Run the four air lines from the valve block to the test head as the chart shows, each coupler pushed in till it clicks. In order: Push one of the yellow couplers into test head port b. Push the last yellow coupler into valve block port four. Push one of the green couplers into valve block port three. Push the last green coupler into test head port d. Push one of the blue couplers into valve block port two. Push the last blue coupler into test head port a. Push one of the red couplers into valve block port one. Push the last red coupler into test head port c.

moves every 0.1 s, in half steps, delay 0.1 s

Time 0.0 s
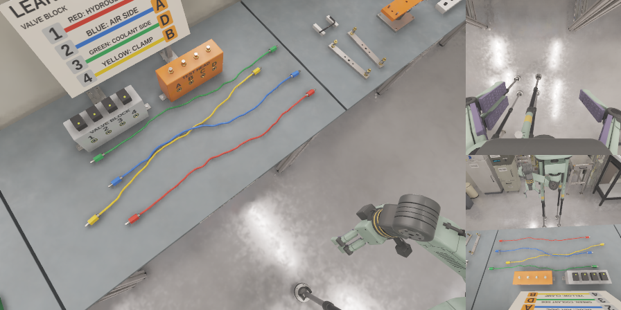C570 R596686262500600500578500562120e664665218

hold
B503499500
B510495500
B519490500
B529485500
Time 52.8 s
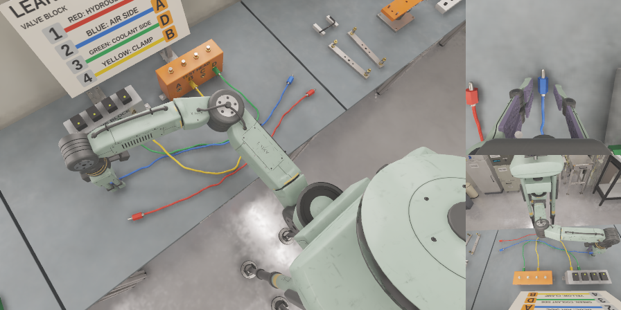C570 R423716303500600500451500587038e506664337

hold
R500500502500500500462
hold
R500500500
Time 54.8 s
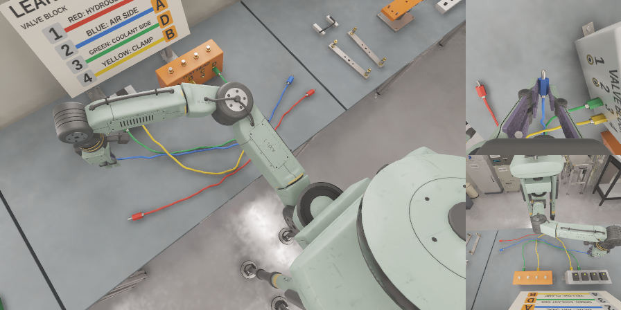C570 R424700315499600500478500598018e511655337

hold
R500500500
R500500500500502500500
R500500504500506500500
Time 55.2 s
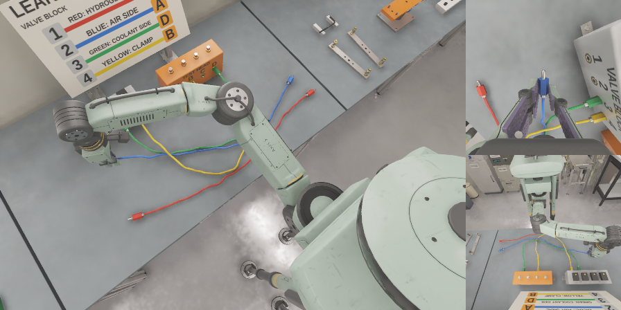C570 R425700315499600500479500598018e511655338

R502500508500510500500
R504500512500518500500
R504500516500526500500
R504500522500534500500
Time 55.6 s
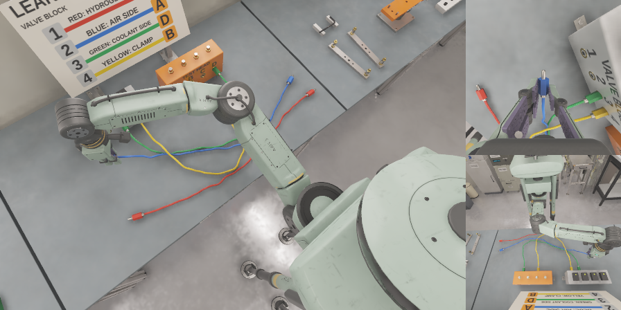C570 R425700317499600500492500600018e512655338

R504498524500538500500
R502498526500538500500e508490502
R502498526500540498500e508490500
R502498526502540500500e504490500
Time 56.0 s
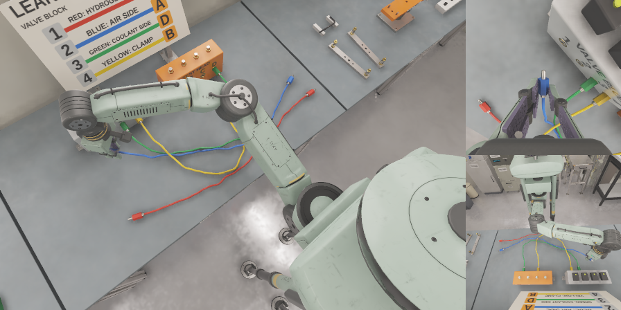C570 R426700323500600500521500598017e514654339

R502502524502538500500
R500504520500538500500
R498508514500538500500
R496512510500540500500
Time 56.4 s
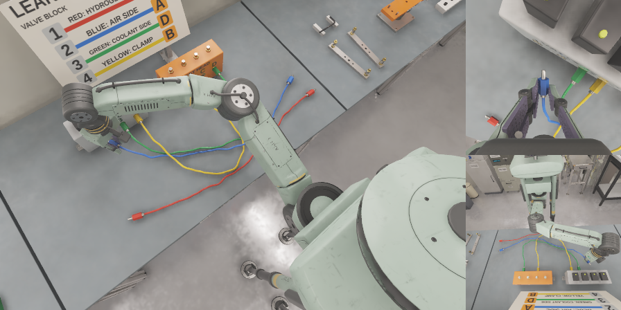C570 R426700327500600500548500588017e515654340

R496516506500540500500e500500500
R496516506500540500500e500498498
R496514506500536500500
R494514508500530500500
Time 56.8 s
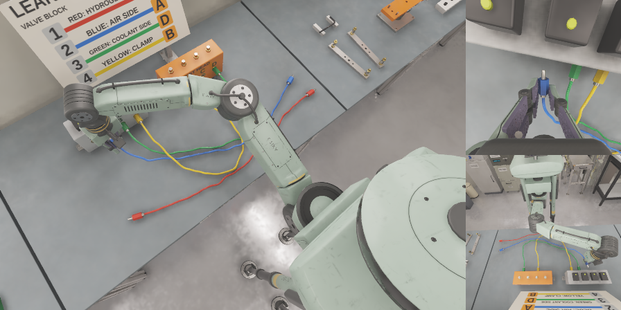C570 R425704329500600500571500570017e514654339

R494514508500524502500
R496510506500514502500
R498506504500506500500
hold
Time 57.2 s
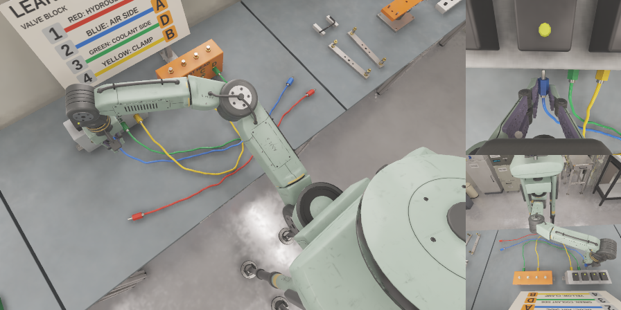C570 R424706330500600500579500561017e514655340

hold
hold
R496498504
R492500508
R490500512498500498500
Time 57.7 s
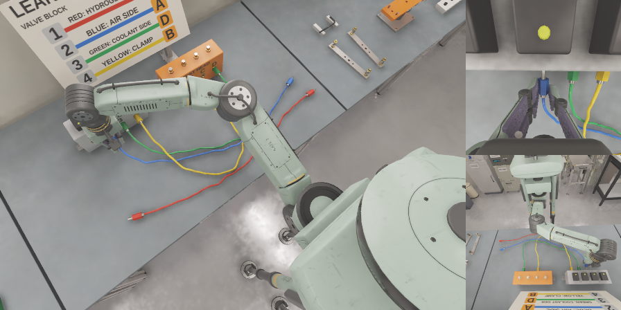C570 R424706331500600500579500561017e513656339

R490500514
R488500516
R486500516
R486500516502500502500
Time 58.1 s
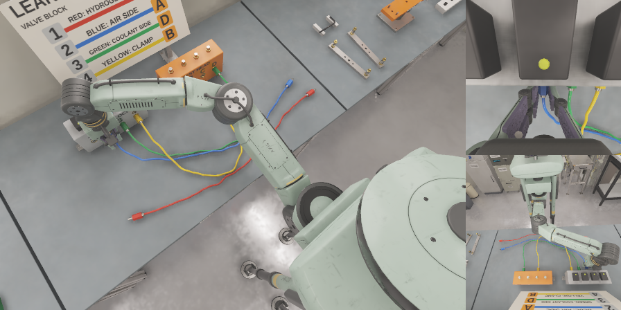C570 R422706333501600499579500561017e511657338

R486500514
R488500512
R488500512
hold
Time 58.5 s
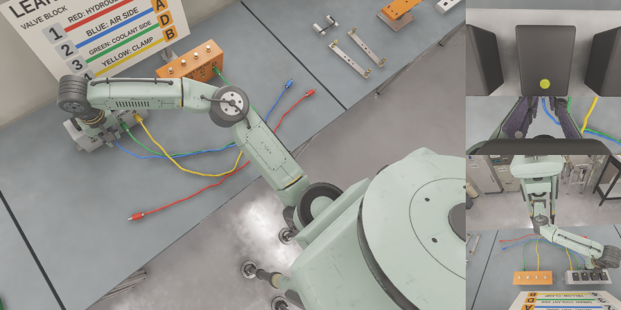C570 R420706335501600499579500561018e509658336

R494500506
R498500502e506490502
R504500496
hold
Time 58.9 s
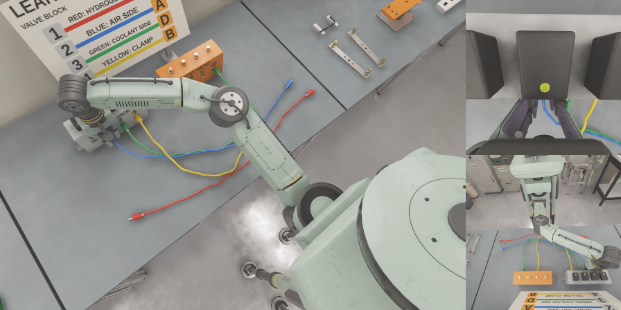C570 R420706336500600500579500561018e510656337

hold
R504498496498500498515
hold
hold
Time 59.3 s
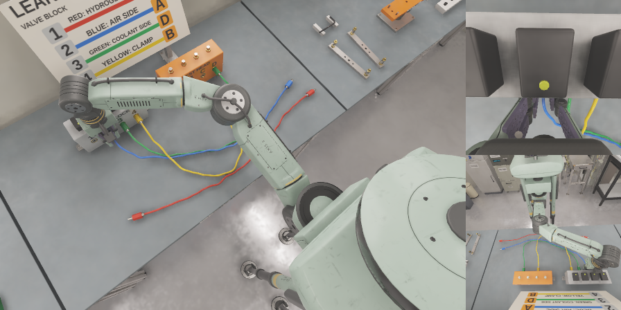C570 R420706335500600500579500561021e510656337

R500500500
hold
hold
R500498500
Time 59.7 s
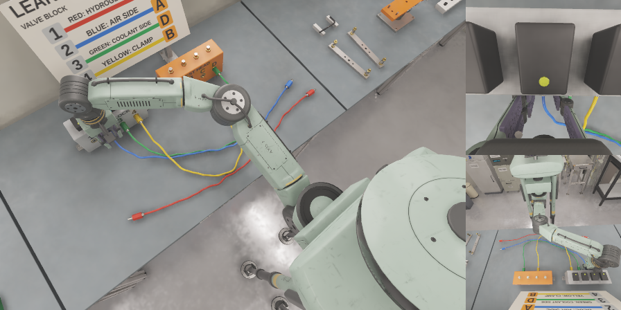C570 R421706335500600500579500561033e510656337

R502490496500502500500
R508480490
R524468482500506500500
R542462479500512500506
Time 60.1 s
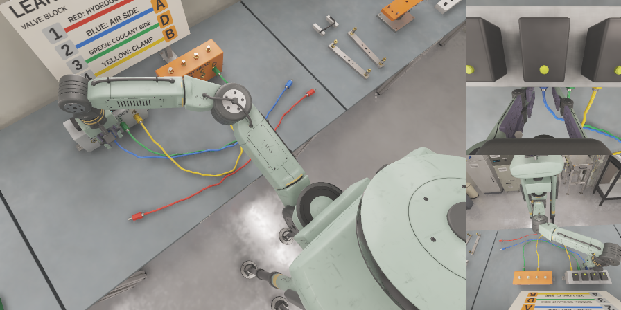C570 R423702333500600500580500559033e512654338

R564468491500518500500e560464527
R582480507500522500500
R596496527500524498500e591494549
R599504539498524498500e593514551
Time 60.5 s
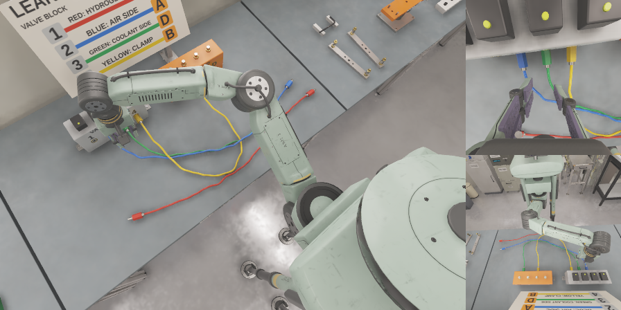C570 R439697334500600501589500547039e528649346

R603504549498526498500
R607498550498526500500
R609498550498526500500
R607502552498524498500e608496516
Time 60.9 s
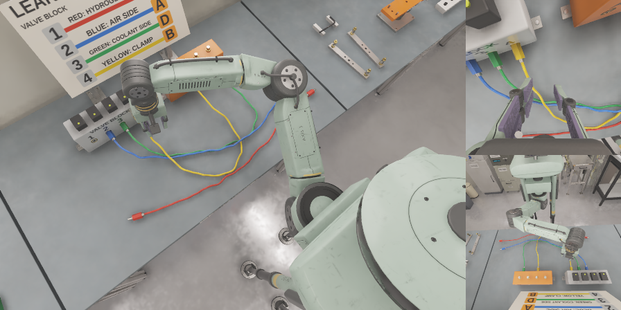C570 R462697344499600500596501529039e551650354

R603504553500524496500e602492507
R601502551500526498500e600496501
R603502549498526498500e602502497
R603502547498524498500e598504491
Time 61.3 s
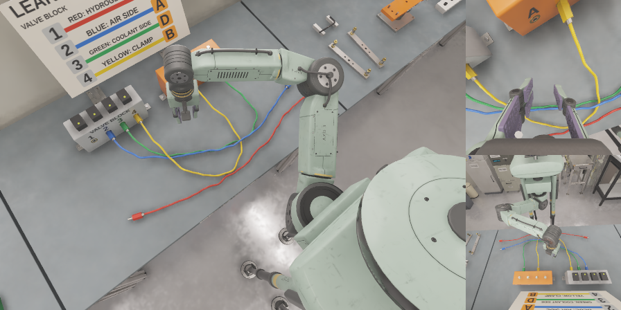C570 R484698355499600500599501511039e574649354

R605504548500524498500e600506485
R605504550500524498500e596506479
R601504553500524498500e588510477
R601508553500524498500e584510473
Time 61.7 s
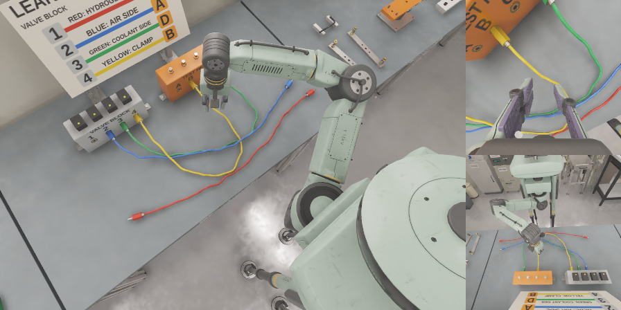C570 R504699364500600500600500495039e590650351

R595508551500524500500e576510471
R593508551500524500500e568508469
R597504553500526498500e564508467
R599500553500524498500e558508467
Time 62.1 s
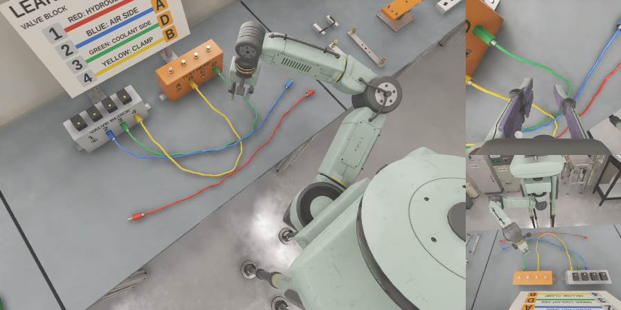C570 R527700376499600500597501474039e610653343

R599498549500524498500e554506465
R603502547500524498500e553508463
R603506547500524500500e548508465
R599508545500524500500e539496463
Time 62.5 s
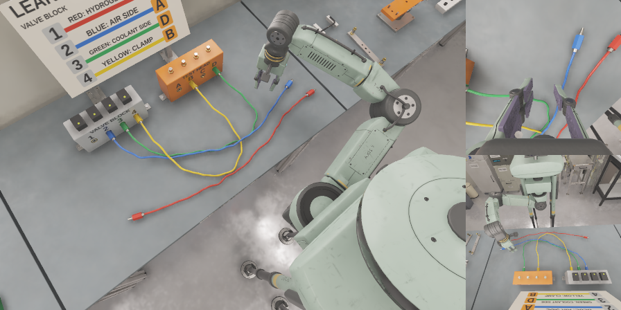C570 R547700385500600500591500459039e619655337

R589518541500524498500e532496468
R577526535502522498500e528506476
R556526525502516500500e522512484
R536520513500510500500
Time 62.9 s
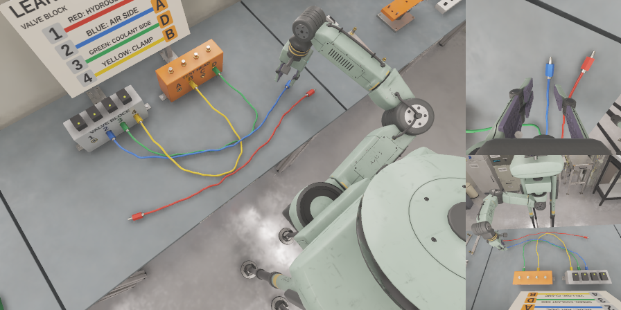C570 R565705394500600500583500445039e627656330

R518510506
hold
hold
hold
hold
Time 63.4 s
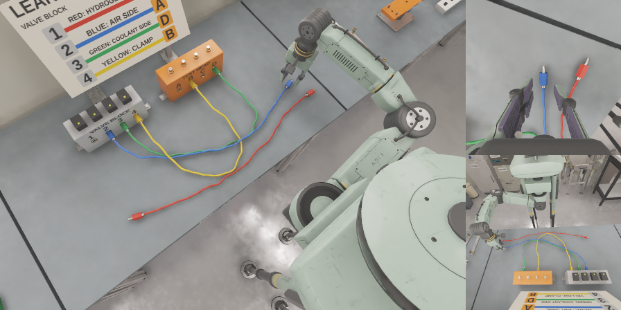C570 R568707395500600500582500442039e629657329

R498510498
R498524498
R500538498
R500542498500498500500
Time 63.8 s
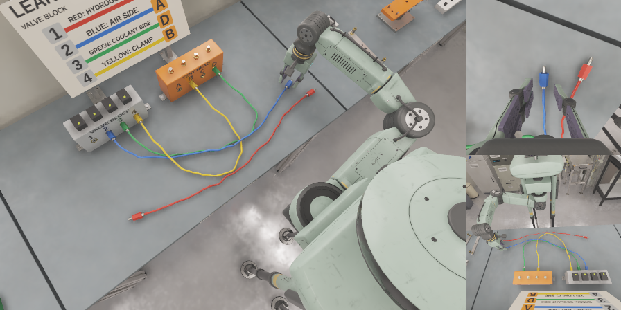C570 R568711395500600500582500442039e630660329

R500534498
R500524498
hold
R500502500
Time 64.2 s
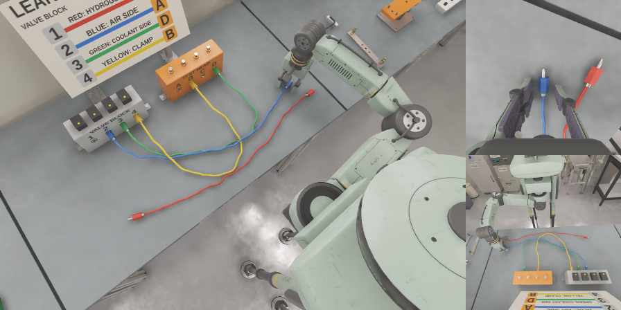C570 R568717394500600500582500443039e631663329

R500500500500500500490
R500500500500500500461
hold
hold
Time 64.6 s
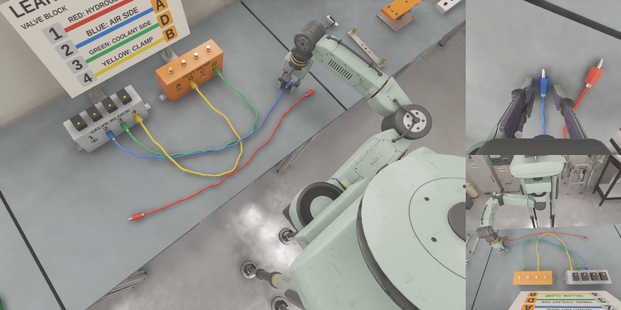C570 R568717394500600500582500443026e631663329

hold
hold
hold
hold
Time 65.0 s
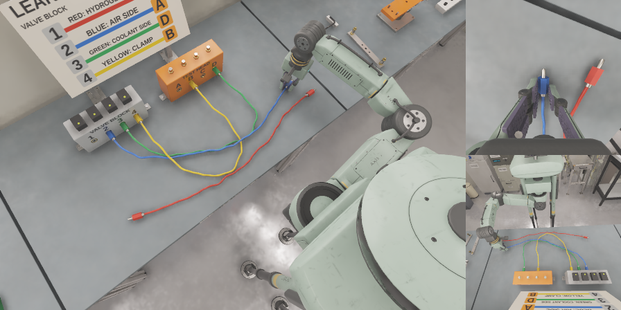C570 R568717394500600500582500443017e631663329

R500498500
R498488500e496484498
R496476498500498498500e494480498
R484460494500490498500e488478504
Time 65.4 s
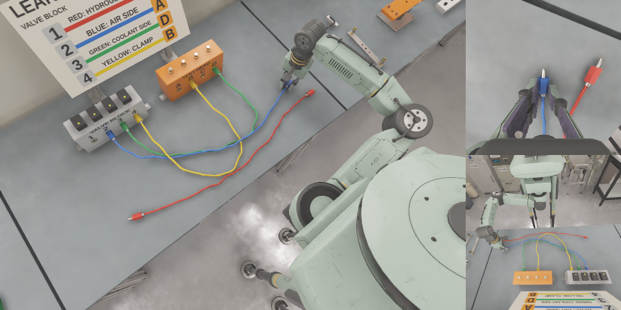C570 R568714394500600500583500444017e630660329

R468448490500480500500
R450444485500470500500
R444452481500468500500
R450464485500472500500
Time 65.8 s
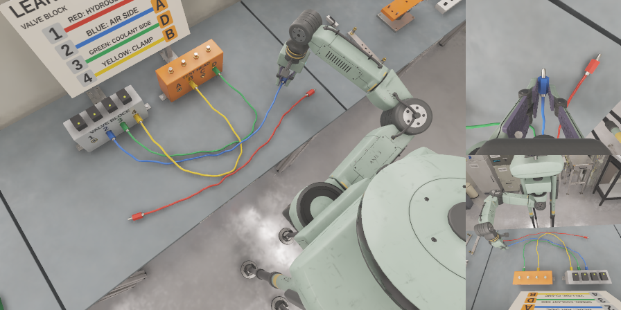C570 R558703391500600500592500461017e625656332

R468478492500482500500
R484490496
hold
hold
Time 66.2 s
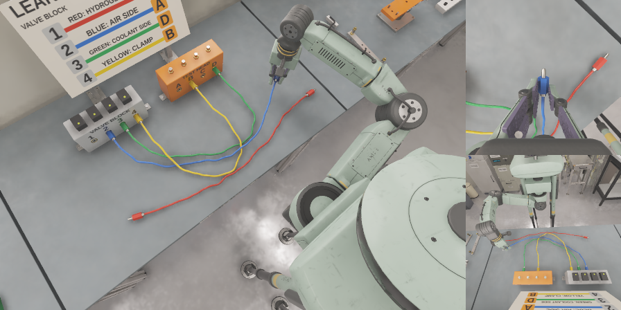C570 R554700390500600500595500468017e623655334

hold
R486498496500494500500
R466498490500488500500e484492510
R436498481500478500500e468490522
R412498473500470500500e452494535
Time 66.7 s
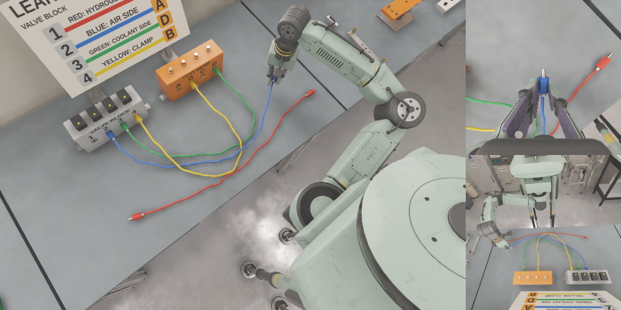C570 R549700388500600500597500474017e619654337

R398496467500466500500e443496541
R395494466500464500500e435494541
R391494466500464502500e429496541
R388498468500464502500e423498539
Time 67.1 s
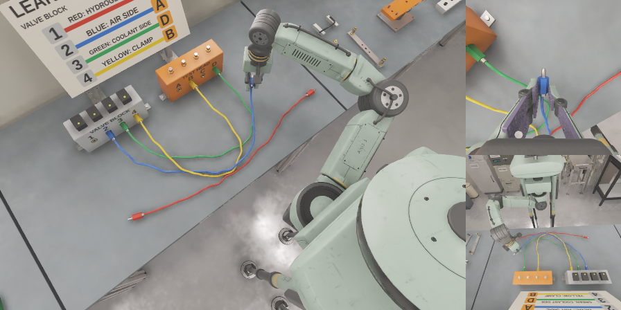C570 R527699381501600500600499500017e605653346

R389500466500464502500e417500537
R391498464500464500500e414500533
R389498462500462500500e410502529
R389502462500462502500e406502523
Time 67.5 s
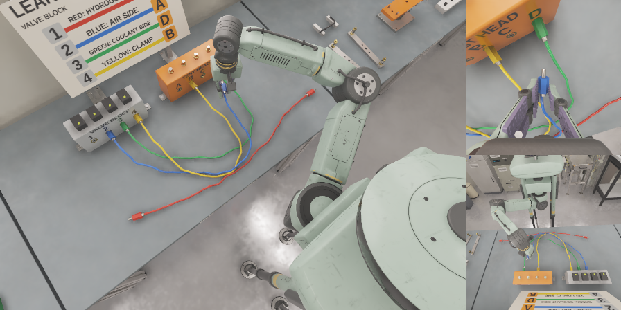C570 R502698374501600500596499527017e586653353

R402508469500464502500e414506517
R414510481500466502500e422510513
R436522497500468502500
R462530509500474502500
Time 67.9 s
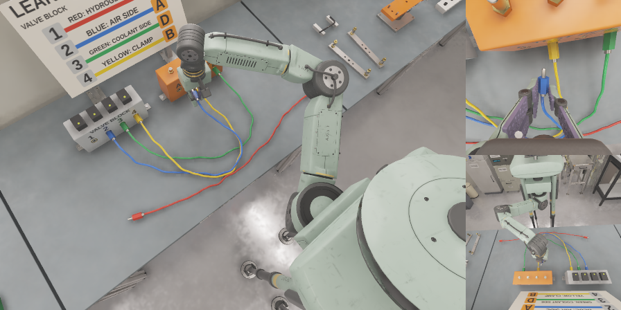C570 R482700368501600500585500552017e569655356

R480526512500484502500
R490518508
R496508504502498500500
hold
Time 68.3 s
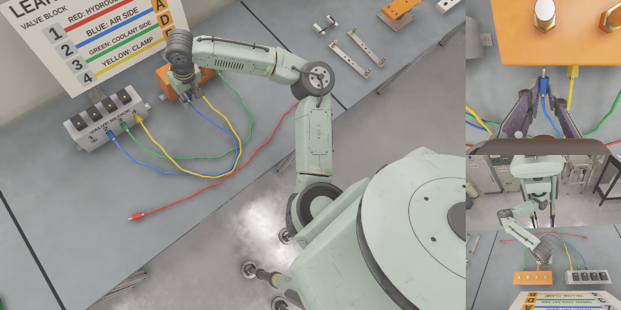C570 R478705370500600500580500560017e566658357

hold
R500504502500498500500
R500506506498498500500
R500506506
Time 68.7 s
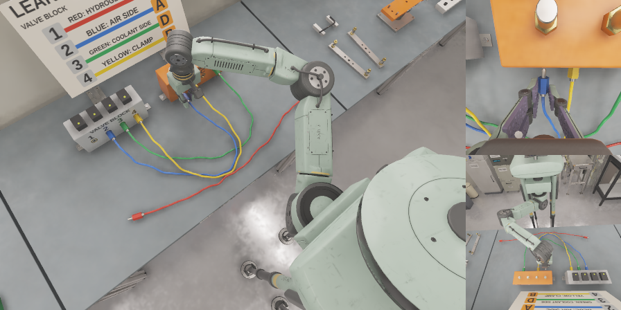C570 R478706371500600500579500561017e566658358

R498502506
R494500508
R492500514
R490502516
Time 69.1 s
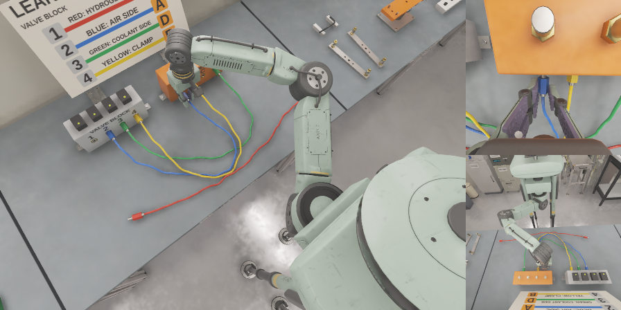C570 R477706372500600499579500561017e565659358

R488502516
R484502520
R482502524
R482502526e490492498
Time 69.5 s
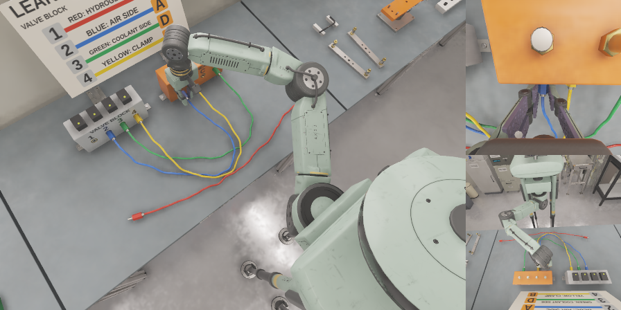C570 R476706374502600497579500561018e562660358

R482502526
hold
R484502524508500506500
R488502520
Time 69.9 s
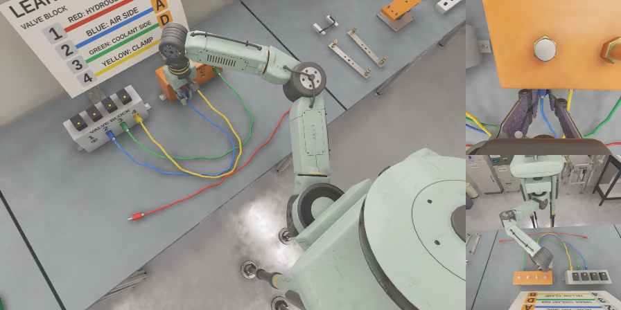C570 R476706374503600496579500562018e561659358

R492504516
R494502516
R492502516
R492502516
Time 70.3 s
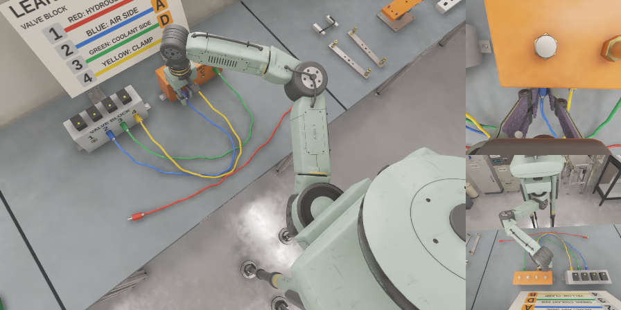C570 R476706374502600498578500562018e562659358

hold
hold
R496502510
R502502506
R508500496
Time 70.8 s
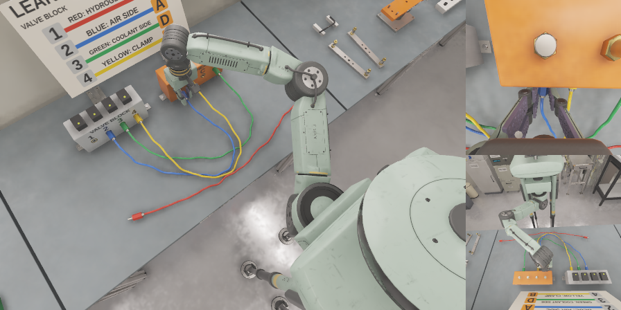C570 R476707374501600499578500562018e563659358

R514498488
R514498482500498500500
R512498488
R506500494
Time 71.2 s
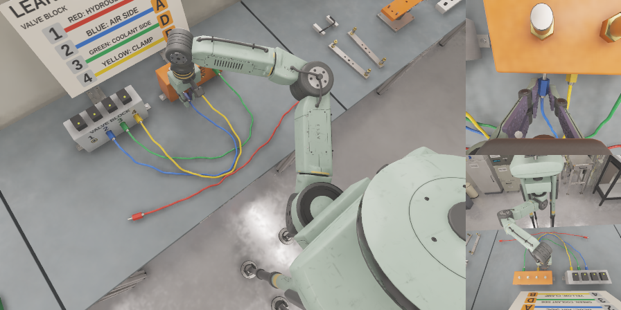C570 R479706371500600500578500562018e567659358

hold
R500500498
hold
hold
R498500500500494500500
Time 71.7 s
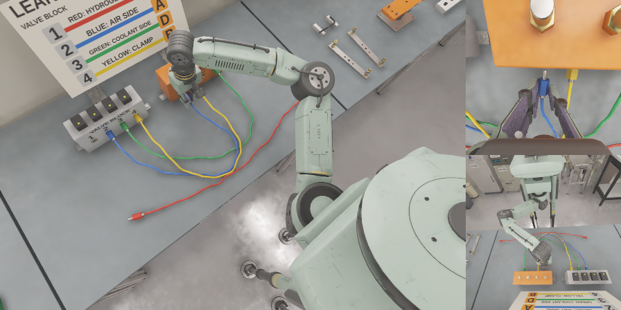C570 R479706371500600500578500562018e567659358

R496502500500490500500
R494502502500490500500
R494500504500492500500
R494500506
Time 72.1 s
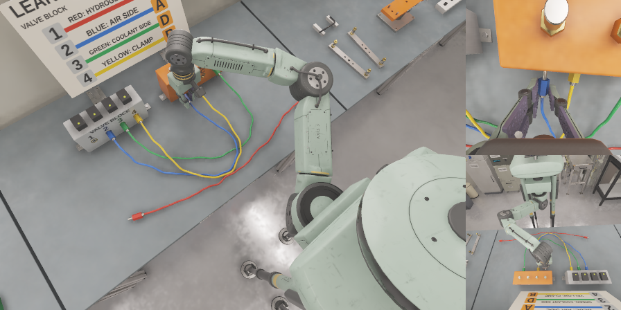C570 R478707371500600499574500568018e566659358

R494500508
R498500506
hold
hold
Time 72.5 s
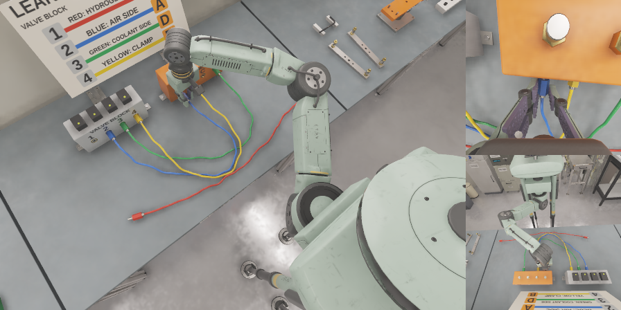C570 R477707372500600499573500568018e565660358

hold
R498498500500498500500
R496498502
R494498508e492494498
R490502514e490496498
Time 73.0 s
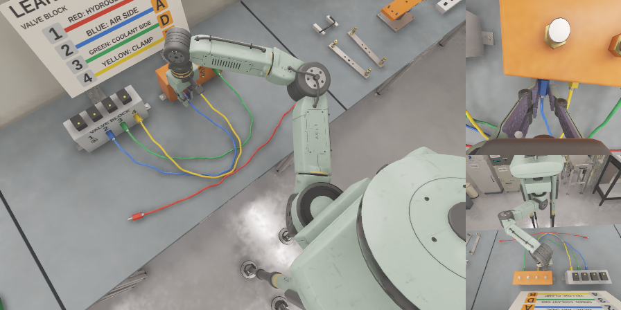C570 R476706373501600499573500569018e564659358

R488500516e486496498
R488500516e484502500
R488500516e486502500
R488500516
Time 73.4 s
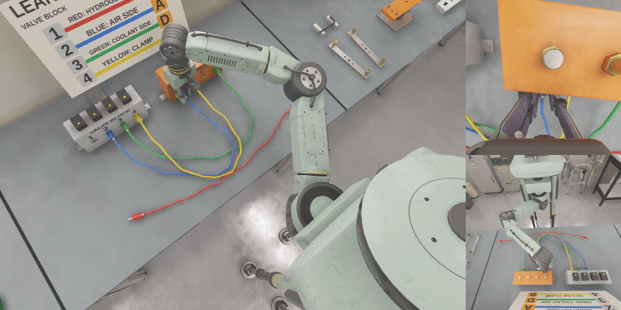C570 R474706376501600499573500569018e561659358

R488500516
R490500512
R492502510
hold
R496500504
